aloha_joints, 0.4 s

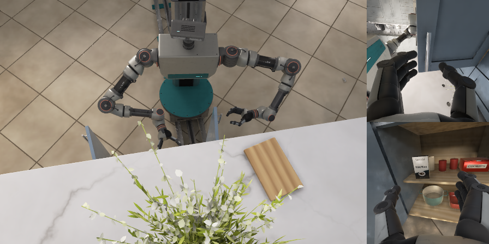R joints 62 46 -101 129 141 68 12, 577 -121 114, 94 35 0, 35 -94 0, 120, tips 0 -70 145, 23 68 146, 0 68 147, -23 68 147. L joints 89 83 -128 110 -160 -61 131, 377 272 157, 20 -97 13, 98 21 0, 46, tips 0 33 145, 23 -30 146, 0 -31 147, -23 -31 147. Torso joints 285. Base. Camera 1136 -69 1790, -41 2 -91, 3 100 1
[1.555, 1.447, -2.239, 1.921, -2.786, -1.073, 2.285, 0.36, 0.000, 0.033, 0.145, 0.023, -0.030, 0.146, 0.000, -0.031, 0.147, -0.023, -0.031, 0.147, 1.089, 0.810, -1.762, 2.245, 2.453, 1.182, 0.209, 0.95, 0.000, -0.070, 0.145, 0.023, 0.068, 0.146, 0.000, 0.068, 0.147, -0.023, 0.068, 0.147, 0.285, 0.000, 0.000, 0.000]

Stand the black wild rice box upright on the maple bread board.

[1.549, 1.441, -2.241, 1.915, -2.781, -1.076, 2.276, 0.37, 0.000, 0.033, 0.144, 0.023, -0.030, 0.147, 0.000, -0.031, 0.147, -0.023, -0.031, 0.147, 1.088, 0.589, -1.706, 2.033, 2.536, 1.220, 0.171, 0.95, 0.000, -0.070, 0.145, 0.023, 0.068, 0.146, 0.000, 0.068, 0.146, -0.023, 0.068, 0.147, 0.287, 0.000, 0.000, 0.000]
